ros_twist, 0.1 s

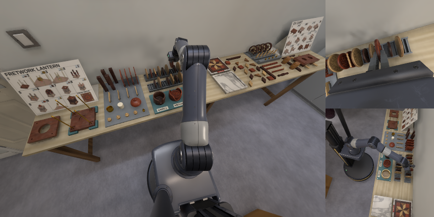R 789 -100 943, 53 6 -84, 12 -99 1, 8. Base. Head -12 57. Camera 10 139 1486, 53 -11 -84, -20 -98 0

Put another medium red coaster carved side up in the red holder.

twist: {linear: {x: -0.069, y: 0.012, z: 0.093}, angular: {x: -0.45, y: -0.26, z: 0.28}}
gripper: {position: 0.000}
cmd_vel: {linear: {x: 0.000, y: 0.000}, angular: {z: 0.00}}
head: {pan: 0.00, tilt: 0.00}
